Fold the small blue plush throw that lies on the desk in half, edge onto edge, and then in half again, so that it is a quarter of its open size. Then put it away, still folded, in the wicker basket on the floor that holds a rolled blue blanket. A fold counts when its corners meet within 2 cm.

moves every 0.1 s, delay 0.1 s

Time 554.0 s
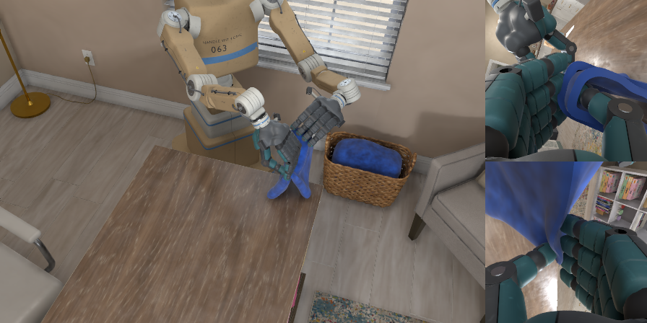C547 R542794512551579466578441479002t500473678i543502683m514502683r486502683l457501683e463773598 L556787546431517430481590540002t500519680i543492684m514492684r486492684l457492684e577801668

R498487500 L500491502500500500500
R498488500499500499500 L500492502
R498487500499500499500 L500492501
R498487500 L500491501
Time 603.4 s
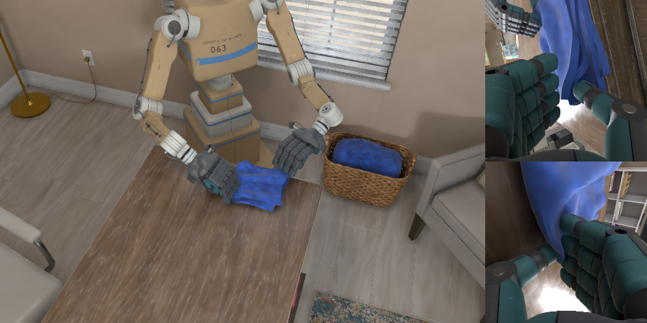C547 R490832518575555465551417479001t500475677i543502683m514502683r486502683l457502683e404816613 L544827543436547439534588532019t500524680i543479683m514479683r486479683l457479683e565805664

L506499515
L505498514500500500500
L505500513
L505501513
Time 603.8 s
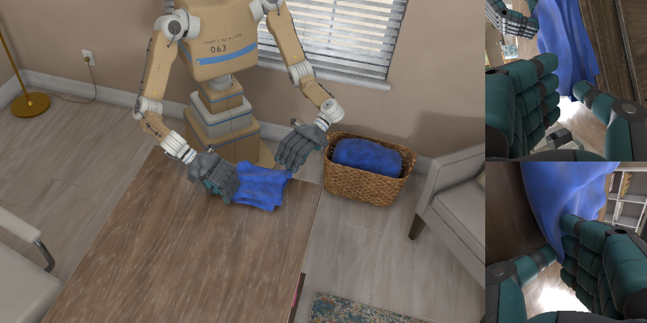C547 R490832518575555465551417479001t500475677i543502683m514502683r486502683l457502683e404816613 L547827549436547439534588532019t500524680i543479683m514479683r486479683l457479683e566810668

L505502513
L505502513
L504502513
L504502512
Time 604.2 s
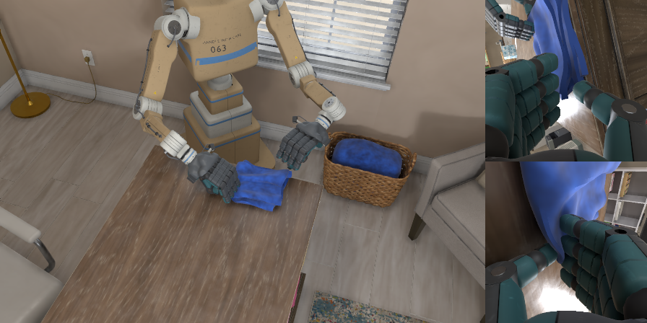C547 R490832518575555465551417479001t500475677i543502683m514502683r486502683l457502683e404816613 L549829554436547439534588532019t500524680i543479683m514479683r486479683l457479683e567814672

L502500508
hold
hold
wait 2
L499502502502498498500t500503500i500497500m500497500r500497500l500497500
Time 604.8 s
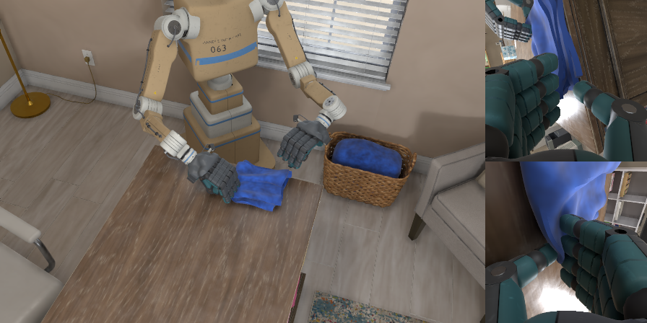C547 R490832518575556465551417479001t500475677i543502683m514502683r486502683l457502683e404816613 L549830555436547439534588532019t500524680i543479683m514479683r486479683l457479683e568815674

L498505502504497496500t500509500i500491500m500491500r500491500l500491500
L497507502505497495500t500514500i500486500m500486500r500486500l500486500
L497506502505497495500t500517500i500484500m500484500r500484500l500484500
L498507503505496495500i500488500m500488500r500488500l500488500
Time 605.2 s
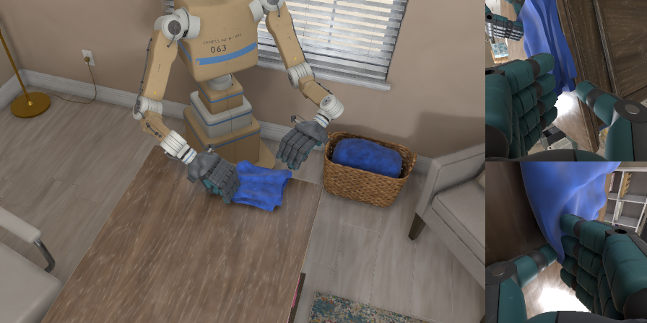C547 R490832518575556464551417479001t500475677i543502683m514502683r486502683l457502683e404816613 L549833555441554440538584539036t500532680i543469683m514469683r486469683l457469683e565817673

L498506502505496496500
L497506502505497496500
L497505502505497495500
L499503502
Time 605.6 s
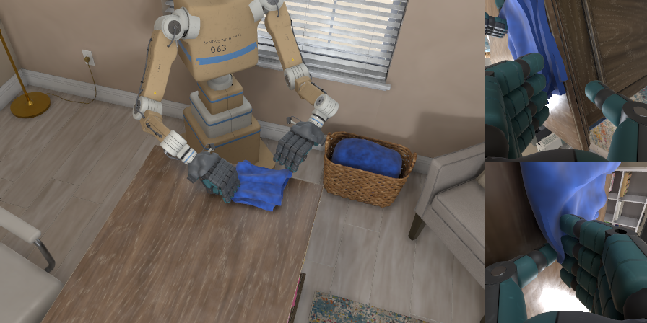C547 R490832518575556464551417479001t500475677i543502683m514502683r486502683l457502683e404816613 L548837556449563441541578547056t500542680i543460683m514460683r486460683l457460683e561817672

hold
hold
hold
L498492501t500501500i500499500m500499500r500499500l500499500
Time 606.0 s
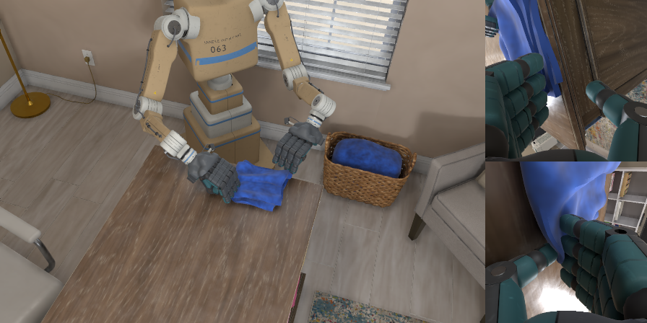C547 R490832518575556464551417479001t500475677i543502683m514502683r486502683l457502683e404816613 L548837556450564442542577549057t500543680i543460683m514460683r486460683l457460683e561818672

L496488499501500499500t500505500i500495500m500495500r500495500l500495500
L493489496
L490494493502500499500
L490497491502500498500
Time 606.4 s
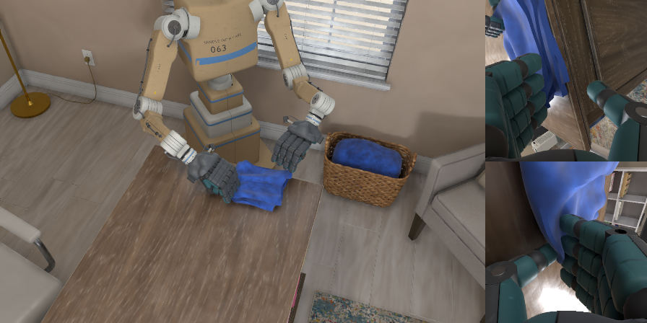C547 R490832518575555464551417479001t500475677i543502683m514502683r486502683l457502683e404816613 L545834554451566443542575550063t500546680i543456683m514456683r486456683l457456683e560815669

L490497490502500498500
L490501492502500498500
L492503493
L495506497
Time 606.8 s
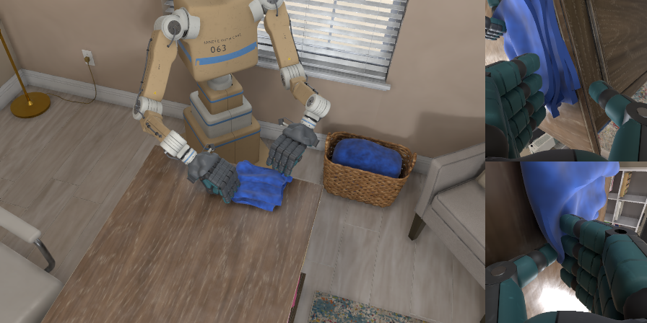C547 R490832518575555464551417479001t500475677i543502683m514502683r486502683l457502683e404816613 L541835549453569445545572553065t500547680i543456683m514456683r486456683l457456683e556811665

L498506500500500500500
L500507501
L500506501
L500507502
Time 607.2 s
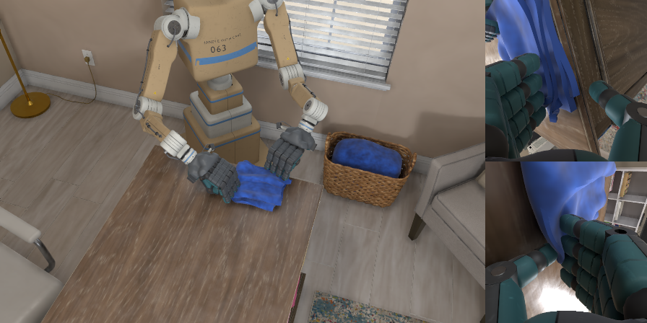C547 R490832518575556464551417479001t500475677i543502683m514502683r486502683l457502683e404816613 L540838548453569445545572553066t500547680i543455683m514455683r486455683l457455683e556811665

L500508502
L500508502
L500507502
L500505501m500501500r500501500l500501500
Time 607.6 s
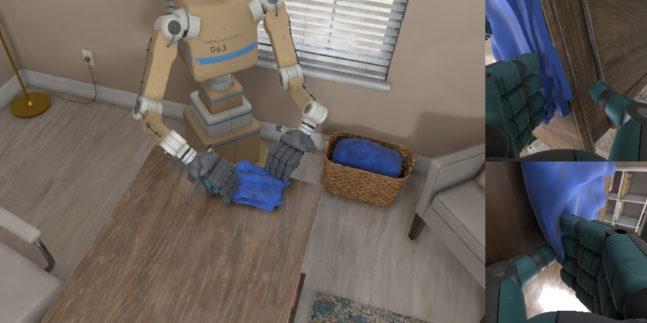C547 R490832518575555464551417479001t500475677i543502683m514502683r486502683l457502683e404816613 L540842548453569445545573552066t500547680i543455683m514455683r486455683l457455683e555812665

Li500501500
hold
L500503502i500502500
L500503503m500502500r500502500l500502500
R501498503 L501503505
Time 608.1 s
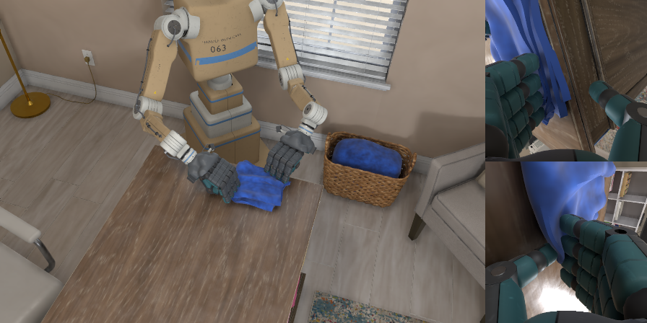C547 R490832518575555464551417479001t500475677i543502683m514502683r486502683l457502683e404816613 L540842548453568444545573551067t500547680i543454683m514454683r486454683l457454683e555813666

R502498504 L501503507
R502498504 L502503510i500503500m500503500r500503500l500503500
R502497505 L503503511502500499500
R502497505 L503502511r500504500
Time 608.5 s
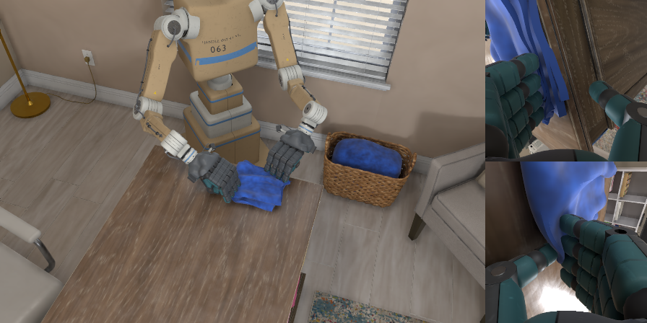C547 R491832519575556464551417479001t500475677i543502683m514502683r486502683l457502683e404816614 L540842550453568444544573552067t500547680i543454684m514454684r486454684l457454684e555815667

R502498504 L503502510i500502500m500504500l500504500
R502498504 L503502510
R502498504 L503502510r500505500l500505500
Lm500505500
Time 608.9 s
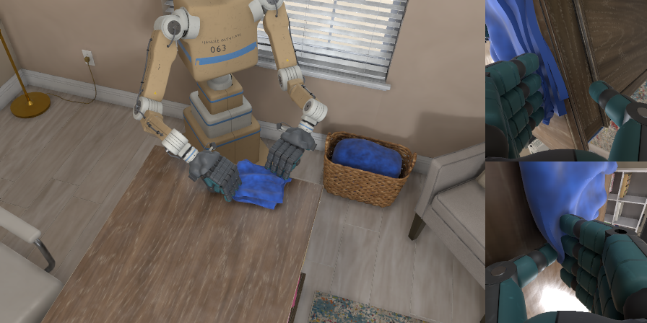C547 R492832521575555464551417479001t500475677i543502683m514502683r486502683l457502683e404817615 L541842553453569444545573552067t500547680i543454684m514454684r486454684l457454684e555817670

Lr500505500
R500498501 Li500501500r500505500l500505500
Lm500505500
L502502504r500505500
L503498506
